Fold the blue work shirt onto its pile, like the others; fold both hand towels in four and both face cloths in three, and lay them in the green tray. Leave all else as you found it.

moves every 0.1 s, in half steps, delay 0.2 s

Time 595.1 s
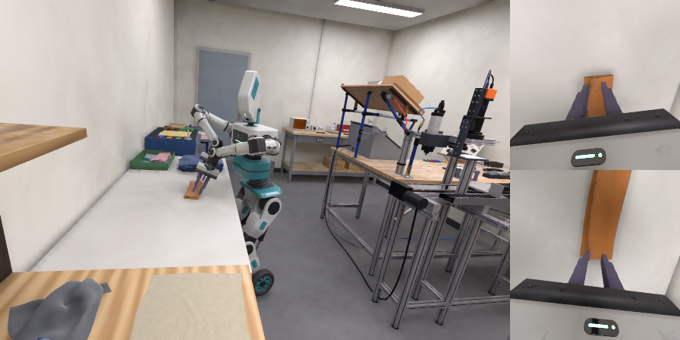C517 R420649661463591483409461490030e404543717 L427649601462593501409463482030e509563554

R501470504488528500500 L514452490496494487500
R499476504488528500500 L516456486496494487500
R497484504490530501500 L514460486496494487500
R498490502488528500500 L512464488497492490500
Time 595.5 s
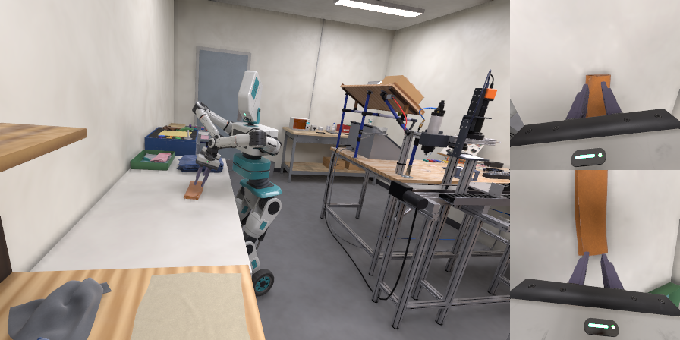C517 R420642662460590483409462514030e405539720 L431638599471596497407471478030e509555556

R498496500486528500500 L514466488499492492500
R498500500484528498500 L512468484501492496500
R498502498484526500500e499504496 L511468481503492496500
R499502496484526500500 L511470481503492496500
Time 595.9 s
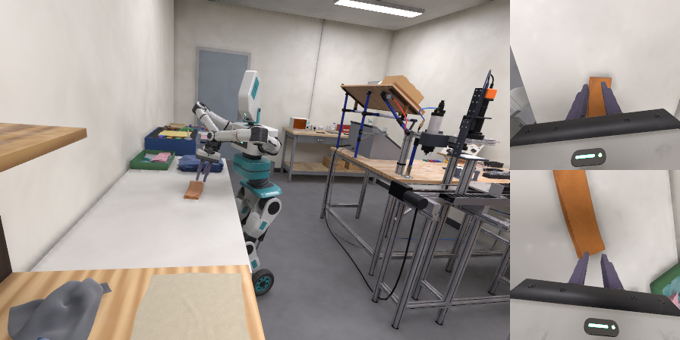C517 R420641663457588483414465537030e405541719 L434630596477597494407476473030e510551557

R499500496486526500500 L513472482501492496500
R498500498486526500500 L511474479500492498500
R496502497484526500500 L511474479502492498500
R497504495484526498500 L511474479503492496500
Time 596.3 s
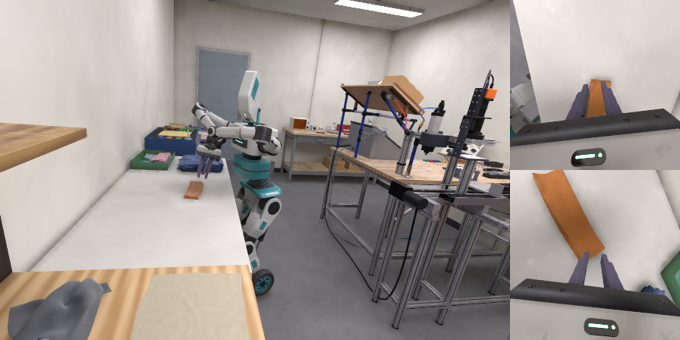C517 R420641662453586482424471558030e404542717 L436624591480598494408479467030e515550556

R499504496484528498500 L511474479503492496500
R498502498484528500500e498508484 L511476479503492496500e516488500
R498502498484526500500 L511476481500492498500
R498506498484526500500 L511474481500494498500
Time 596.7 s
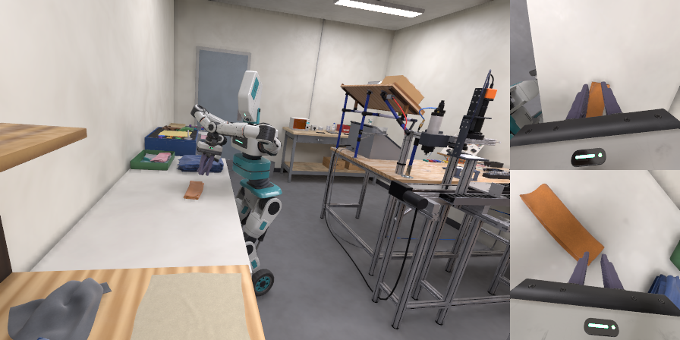C517 R419641662450585481438480576030e403545715 L439618587482598495410482461030e519548556

R500508498484526500500 L509474481500494498500
R503508496484524500500 L507476481500494500500
R505510497482524499500 L507476483498494500500
R504512499482526501500e500520472 L509476483498494500500
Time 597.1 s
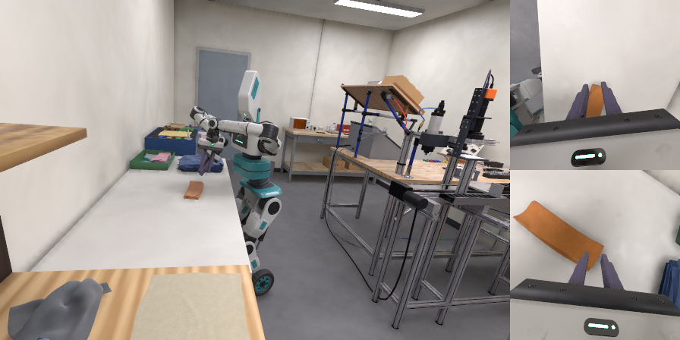C517 R419643661447583481454491588030e402549712 L441612583483598495412482457030e522547555

R504516499482526501500e500522470 L509476483498494500500
R505516497482526499500e500528472 L509476481500494500500
R504516499484524500500 L509478483500494500500
R504512499488518500500 L506484487
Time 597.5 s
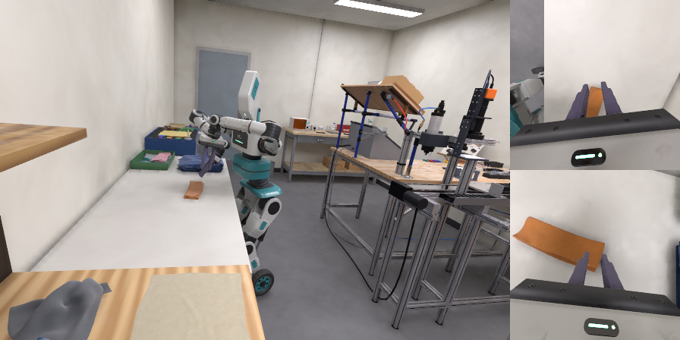C517 R421646661443580480472504596030e402554706 L443607579483598493414482453030e525546556

R504508499492514501500 L503488490500498500500
R502504498 L501494496500498500500
R500502500498502500500
hold
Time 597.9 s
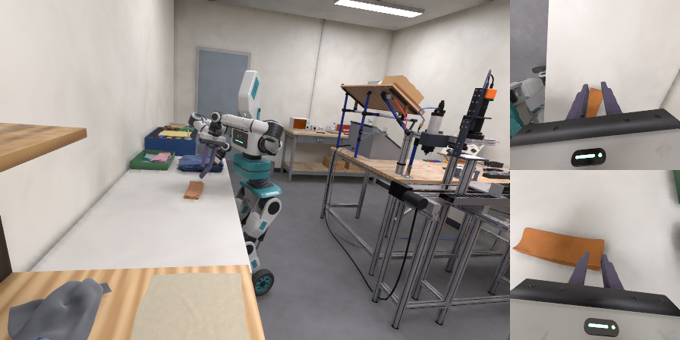C517 R421648661441578481483511598030e402558702 L444604577483598493415482451030e526546555

hold
R496506499500498500524 L500500500
R492512497
R488516496
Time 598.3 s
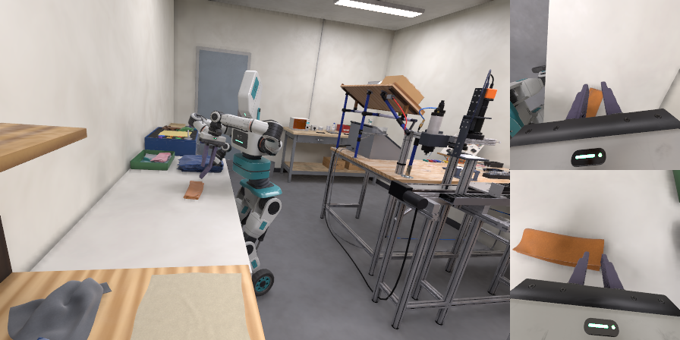C517 R421649661441578480483512598030e402559703 L444604577483598493415482451030e526546556

R486520498500500498500e489522517
R484520496e489530519
R486520496e490530515
R490516497
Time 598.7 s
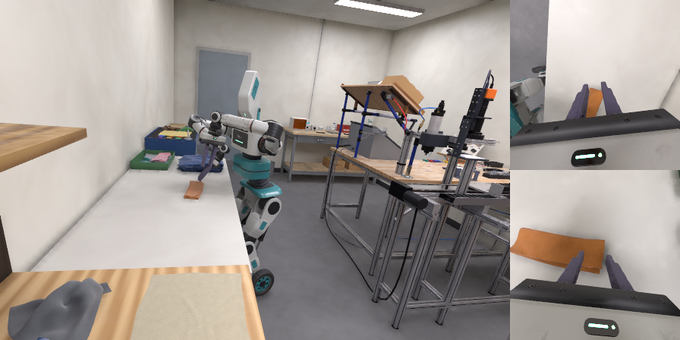C517 R418653660442579480483512598054e400563705 L444604577483598493415482451030e526546556

R492510497
R496506499
hold
R500500500
